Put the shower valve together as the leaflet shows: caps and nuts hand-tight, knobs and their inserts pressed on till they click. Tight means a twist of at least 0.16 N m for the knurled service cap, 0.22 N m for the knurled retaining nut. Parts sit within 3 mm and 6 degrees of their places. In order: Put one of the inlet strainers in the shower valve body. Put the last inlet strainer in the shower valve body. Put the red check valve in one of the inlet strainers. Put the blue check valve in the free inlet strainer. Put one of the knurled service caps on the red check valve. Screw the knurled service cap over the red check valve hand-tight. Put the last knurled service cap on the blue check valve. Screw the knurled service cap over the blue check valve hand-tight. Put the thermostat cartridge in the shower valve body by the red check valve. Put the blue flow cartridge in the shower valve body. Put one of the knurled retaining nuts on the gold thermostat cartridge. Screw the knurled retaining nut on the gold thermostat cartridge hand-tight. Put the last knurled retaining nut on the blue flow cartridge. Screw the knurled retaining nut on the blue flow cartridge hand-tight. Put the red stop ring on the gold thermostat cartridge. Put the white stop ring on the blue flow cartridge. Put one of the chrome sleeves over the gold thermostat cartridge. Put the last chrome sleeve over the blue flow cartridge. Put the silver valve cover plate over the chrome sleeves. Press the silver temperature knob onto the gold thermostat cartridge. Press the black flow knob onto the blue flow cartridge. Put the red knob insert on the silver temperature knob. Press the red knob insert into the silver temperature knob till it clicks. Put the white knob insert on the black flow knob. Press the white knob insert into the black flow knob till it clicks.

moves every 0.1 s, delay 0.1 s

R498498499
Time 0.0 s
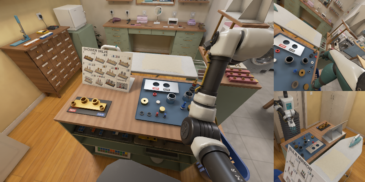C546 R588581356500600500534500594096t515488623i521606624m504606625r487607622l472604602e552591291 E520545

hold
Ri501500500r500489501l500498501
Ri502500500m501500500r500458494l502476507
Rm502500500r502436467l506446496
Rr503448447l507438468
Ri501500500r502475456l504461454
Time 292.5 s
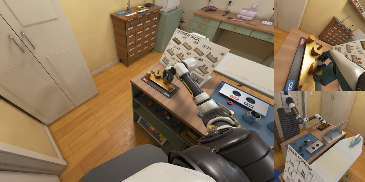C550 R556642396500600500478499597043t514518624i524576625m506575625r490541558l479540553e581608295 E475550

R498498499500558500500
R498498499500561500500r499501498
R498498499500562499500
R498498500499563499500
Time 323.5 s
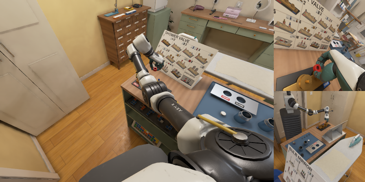C550 R533622403500600500599500511020t516529624i524565625m507563625r490543555l478542551e520592322 E475550

R497498497500495500500
R494498497500490500500
R491498497500485500500
R489497497501482500500
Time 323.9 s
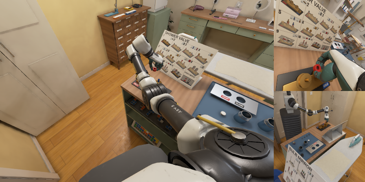C550 R531622402500600500598500522020t516529624i524565625m507563625r490543555l478542551e520595320 E475550

R488498496500480500500
R488498496500480500500
R488498496500480500500
R488499496501480500500
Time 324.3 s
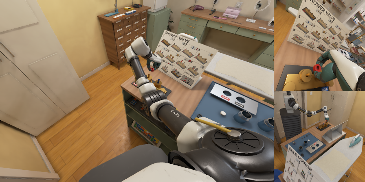C550 R526622402500600500588500548020t516529624i524565625m507563625r490543555l478542551e520601316 E475550

R489499496501480500500
R489499496500481500500t500517495m499489495
R492502497500486500500
R495506498500492500500
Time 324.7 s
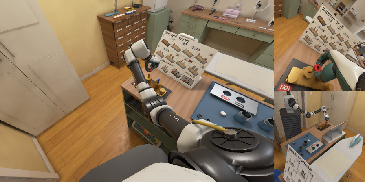C550 R523623401500600500573500568020t516529624i524565625m506563625r490543555l478542551e521606312 E475550

R498506498
R499504498
hold
R499500499
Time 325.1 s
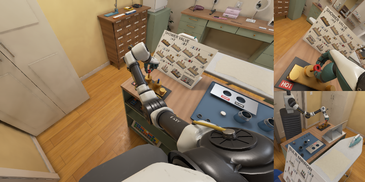C550 R522625400500600500572500570020t516529624i524564625m506563625r490543555l478542551e521607310 E475550

hold
hold
hold
R501503498501500500500
R501508498
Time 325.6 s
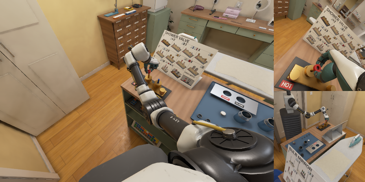C550 R522625401500600500572500570020t516529624i524564625m506563625r490543555l478542551e521608310 E475550

R501511498
R500511499
R500514499
R499518498
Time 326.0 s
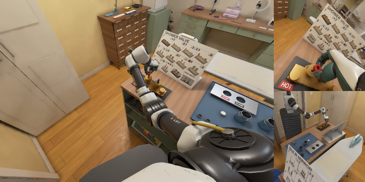C550 R523630401500600501572499570020t516528624i524564625m506563625r490543555l478542551e522609309 E475550

R499518499
R499514499
R499508499
hold
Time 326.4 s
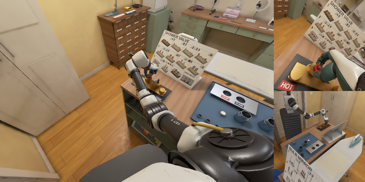C550 R523637401500600501572499570020t516528624i524564625m506563625r490543555l478542551e522611307 E475550

hold
hold
R499498499501499500500t499509498i499496499m500495498
Rt501500500i500499500m500499500
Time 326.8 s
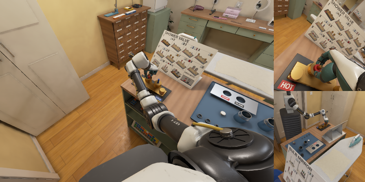C550 R523637401500600501571499570021t515528625i524564625m506563625r490543555l478542551e522611307 E475550

Rt500498500i500502500m500502500
R499497499t501496500i500504500m500504500
R499489499500501500500t500491500i500510500m500510500r500499502l500499501
R499479499m500511500r500496503l501497503
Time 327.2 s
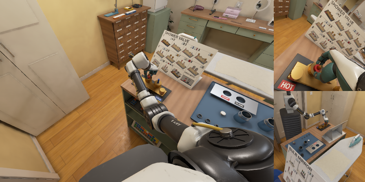C550 R522637401500600501571499570030t516524625i524569625m506568625r490543556l478542551e522611307 E475550

R500469498499500500500t499495500i500505500m500507500r500499505l501498505
R500465498r500499504
R500468499r500500507l500500502
R500477499r500499505l500500502
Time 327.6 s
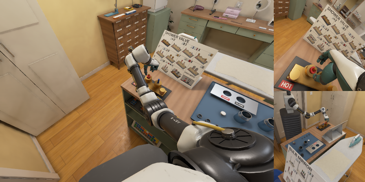C550 R522625401500600501571500570041t515518625i524574625m506575625r490541562l479539556e521607310 E475550

R500488498
Rr500500502
Rl500500502
R499498499
hold
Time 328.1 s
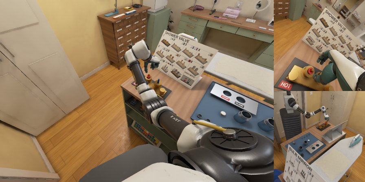C550 R523622401500600500571500570041t515518625i524574625m506575625r490540566l478539559e521607311 E475550

Rl501500501 B500499498
B499497490
B498493479
B497490467
B496487456
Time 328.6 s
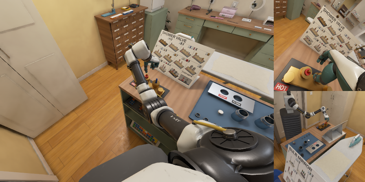C550 R523622401500600500571500570041t515518625i524574625m506575625r490540566l479539559e524607311 E475550

B495484447
R500498498 B494481440
B493479432
B493477426
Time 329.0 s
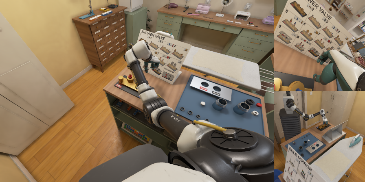C550 R523622400500600500571500570041t515518625i524574625m506575625r490540566l479539559e525607311 E475550

B493477424
B492476421
B492476421
B492477424
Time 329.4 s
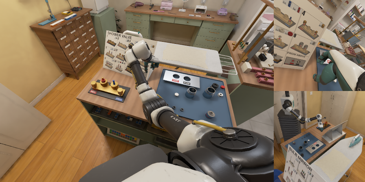C550 R523622400500600500571500570041t515518625i524574625m506575625r490540566l479539559e525607310 E475550

B492477426
B493479432
B494481438
B495484446
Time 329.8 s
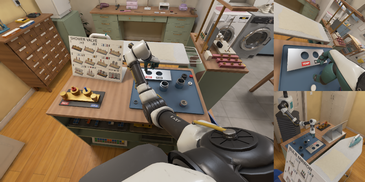C550 R522622400500600500571500570041t515518625i524574625m506575625r490540566l479539559e523607311 E475550

B496486455
B497489465
B498493476
B499497488
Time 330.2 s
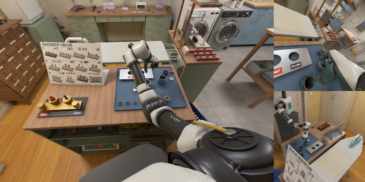C550 R522622400500600500571500570041t515518625i524574625m506575625r490540566l479539559e521607311 E475550

hold
hold
hold
hold
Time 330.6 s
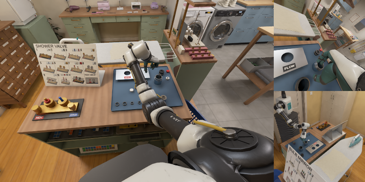C550 R522622401500600500571500570041t515518625i524574625m506575625r490540566l479539559e521606311 E475550

hold
hold
hold
hold
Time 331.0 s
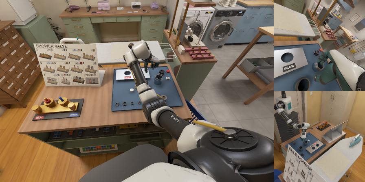C550 R523622401500600500571500570041t515518625i524574625m506575625r490540566l479539559e521607311 E475550

R510498502500496500500t500499499i500502500m500502500
R522498505500491500500
R537498509500486500500t500499500m500501500
R544498512500483500500
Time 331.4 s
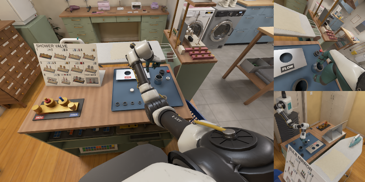C550 R528622402500600500566500575043t515518624i524576625m506576625r490540566l479539559e529608312 E475550

R549498514500481500500
R549498514501480500500
R549497513501480500500
R548499512501481500500
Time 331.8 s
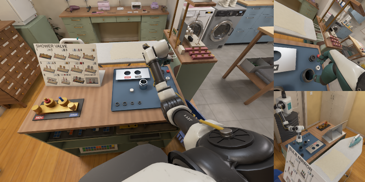C550 R547623408500600500544500590044t515517625i524576625m506576625r490540566l479539559e549607313 E475550

R541510510500484500500
R531523508500488500500
R517535504500493500500
R505539501
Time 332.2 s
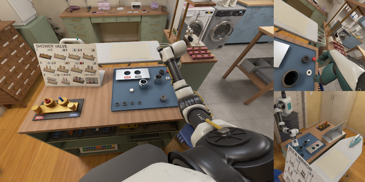C550 R562629413500600499525501597044t515517625i524576625m506576625r490540566l479539559e561604312 E475550

R499534499
R499524498
R500512498
R500505498
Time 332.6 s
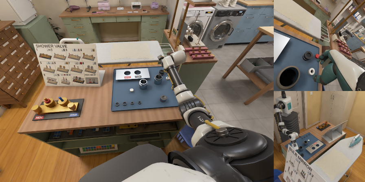C550 R562641413500600499524500597044t515517625i524576625m506576625r490540566l479539559e561607310 E475550

hold
hold
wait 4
R499497499
hold
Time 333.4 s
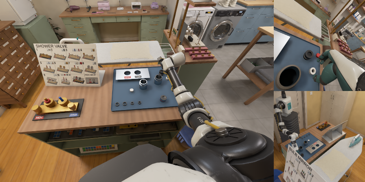C550 R562642413500600500524500597044t515517625i524576625m506576625r490540566l479539559e560607310 E475550

hold
R500498498
hold
R500502498
R500509498
R501517497
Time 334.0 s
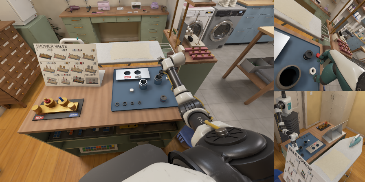C550 R562643413500600500524500597044t515517625i524576625m506576625r490540566l479539559e560608309 E475550

R501522496
R500520497501500501500
R500516498
R500509498
